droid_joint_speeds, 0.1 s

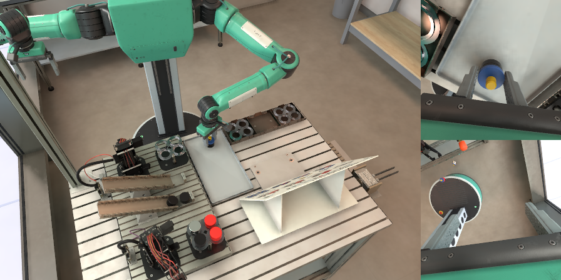R joints 110 98 -76 134 -67 116 -139, 295 -449 1169, -1 -1 -100, 0 -100 1, 110. L joints 68 41 -91 113 -112 83 -71, 483 151 833, 0 1 -100, 57 -82 -1, 42. Torso joints 660. Base. Camera 1331 -14 1926, -61 12 -78, 21 98 -1

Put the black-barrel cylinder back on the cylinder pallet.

[0.00, 0.00, 0.00, 0.00, 0.00, 0.00, 0.00, 0.00, 0.00, 0.00, 0.00, 0.00, 0.00, 0.00, 0.00, 0.75, 0.000, 0.000, 0.000, 0.00]
